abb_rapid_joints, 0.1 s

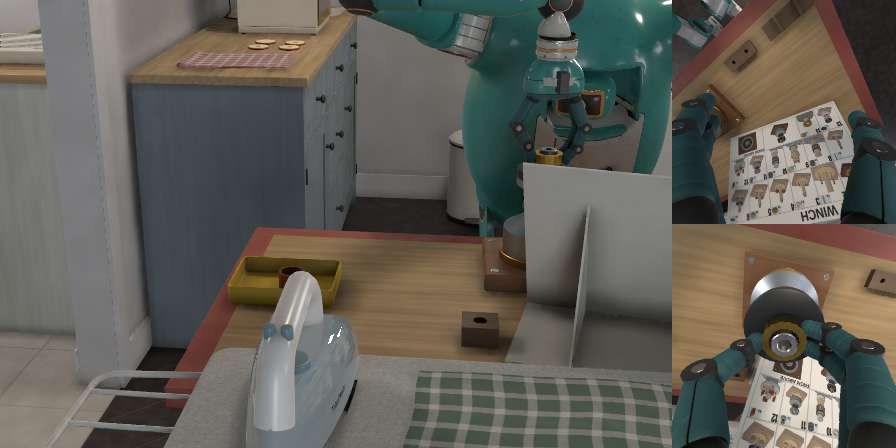R joints 118 70 -80 120 108 -86 -19, 407 -148 205, 0 0 -100, -7 100 0, 34, tips 0 -27 145, 12 24 146, -12 25 146. L joints 117 61 -65 95 -72 106 106, 479 151 303, 0 0 -100, 75 67 0, 126, tips 0 75 145, 12 -74 147, -12 -74 147. Torso joints 435. Camera 1777 -532 610, -93 4 -35, 4 100 0
T_ROB_R: MoveAbsJ [117.9,69.6,-80.2,119.7,108.2,-86.2,-19.1], vmax, fine, tool0;
T_ROB_R: g_MoveTo 34.4;
T_ROB_R: Set_thumb [0.0,-27.2,144.9];
T_ROB_R: Set_index [11.5,24.1,146.1];
T_ROB_R: Set_middle [-11.5,24.6,146.1];
T_ROB_L: MoveAbsJ [116.9,61.4,-64.7,95.3,-71.5,105.8,105.8], vmax, fine, tool0;
T_ROB_L: g_MoveTo 126.1;
T_ROB_L: Set_thumb [0.0,75.1,145.4];
T_ROB_L: Set_index [11.5,-74.1,146.5];
T_ROB_L: Set_middle [-11.5,-74.1,146.5];
Set_torso [435.4];

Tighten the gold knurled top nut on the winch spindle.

T_ROB_R: MoveAbsJ [120.5,70.1,-82.9,120.0,109.1,-84.9,7.0], vmax, fine, tool0;
T_ROB_R: g_MoveTo 19.5;
T_ROB_R: Set_thumb [0.0,1.4,133.2];
T_ROB_R: Set_index [11.5,2.5,138.3];
T_ROB_R: Set_middle [-11.5,4.0,139.3];
T_ROB_L: MoveAbsJ [117.3,61.5,-64.6,95.3,-71.4,106.0,106.0], vmax, fine, tool0;
Set_torso [434.2];
